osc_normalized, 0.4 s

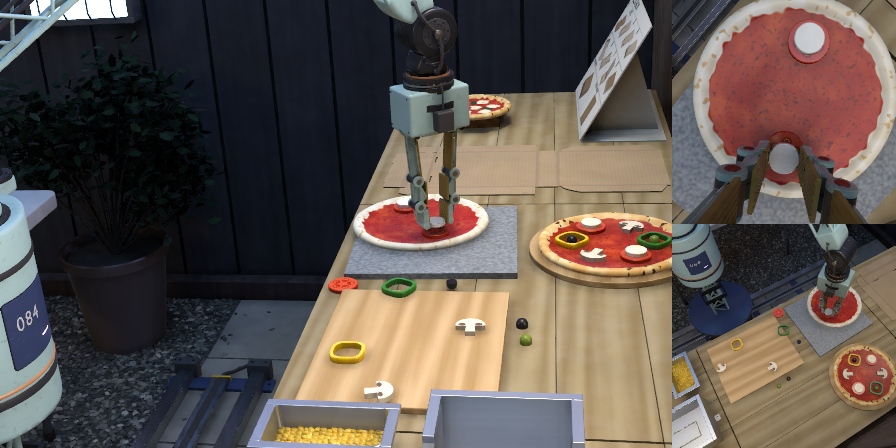R 745 416 63, 0 -1 -100, 82 57 0, 35. Camera 973 -1309 780, -22 90 -39, 98 20 -8

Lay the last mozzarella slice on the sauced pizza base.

[0.004, 0.006, -0.067, -0.001, -0.002, 0.007, 0.63]
